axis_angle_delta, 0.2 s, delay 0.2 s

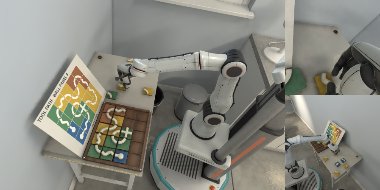R 621 3 40, 3 -3 -100, 72 -69 4, 6, tips 25 47 155, 25 87 156, 9 62 105, -14 57 94, -30 56 84. Base. Camera 312 756 930, 14 -62 -77, -93 -35 11

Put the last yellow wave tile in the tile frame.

position: 0.3 -0.6 -0.5; rotation: -0.72 -0.68 -0.14 0.9; gripper: 0.6; thumb: 0.0 0.0 0.0; index: 0.0 -0.1 0.0; middle: 0.0 -0.1 0.1; ring: 0.0 0.0 0.0; little: 0.0 0.0 0.0
base: 0.0 0.0 0.0
